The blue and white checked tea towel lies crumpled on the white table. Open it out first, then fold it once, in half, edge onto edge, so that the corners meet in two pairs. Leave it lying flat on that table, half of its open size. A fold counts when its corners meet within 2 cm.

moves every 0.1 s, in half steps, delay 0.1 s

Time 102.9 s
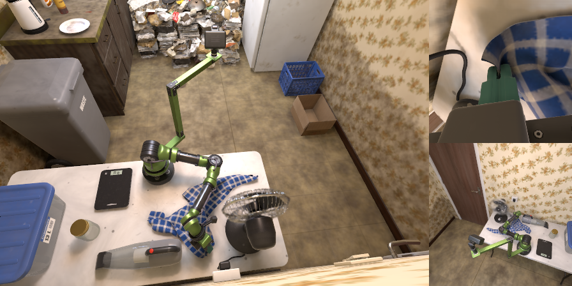C557 R503765277536587465434550556003e506731370

hold
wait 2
Re507462505
Re511422508
Re507404505
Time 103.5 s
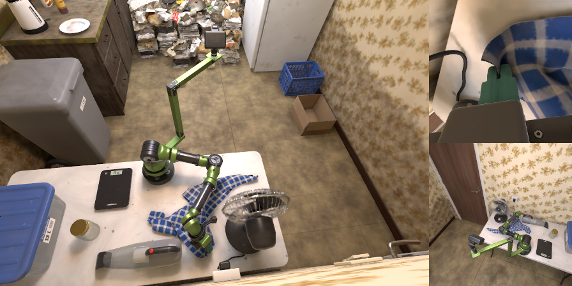C557 R502765277536587465433550555003e507728370

Re502404502
R500500500e494404497
Re489406494
Re481408489
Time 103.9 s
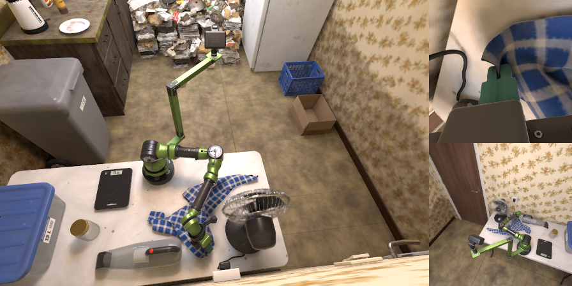C557 R502765278536586465433550555003e507707371

Re476410485
Re470414482
Re465418479
R498500500e459422474
